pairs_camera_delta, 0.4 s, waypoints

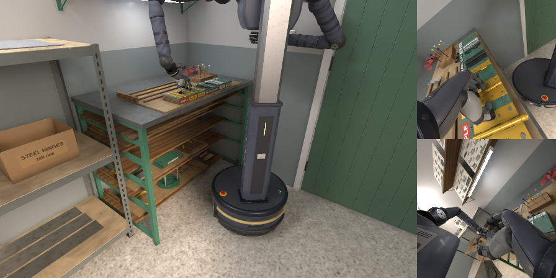R 291 -634 1423, -60 28 -75, -79 -28 54, 45, tips 15 17 124, 21 77 125, 4 77 125, -12 78 122, -27 80 109. L -135 -271 1397, 9 92 39, -58 37 -72, 17, tips 17 -24 107, 17 -68 108, 7 -45 63, -10 -43 56, -22 -41 51. Base. Camera 1314, 1 -89 -46

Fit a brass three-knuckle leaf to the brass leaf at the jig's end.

R: position x=+0 y=+0 z=+0 grip=+1 thumb thumb_x=+0 thumb_y=-1 thumb_z=+0 index index_x=+0 index_y=+1 index_z=+0 middle middle_x=+0 middle_y=+0 middle_z=+0 ring ring_x=+0 ring_y=+0 ring_z=+0 little little_x=+0 little_y=+0 little_z=+0 | L: position x=+0 y=-1 z=-1 rotation rx=-0.1 ry=-0.1 rz=+0.1 grip=+5 thumb thumb_x=-1 thumb_y=+4 thumb_z=+0 index index_x=-1 index_y=-4 index_z=+0 middle middle_x=+0 middle_y=+0 middle_z=+1 ring ring_x=+0 ring_y=+1 ring_z=+1 little little_x=+0 little_y=+0 little_z=+0 | base forward=+0 left=+0 turn_left=+0.0
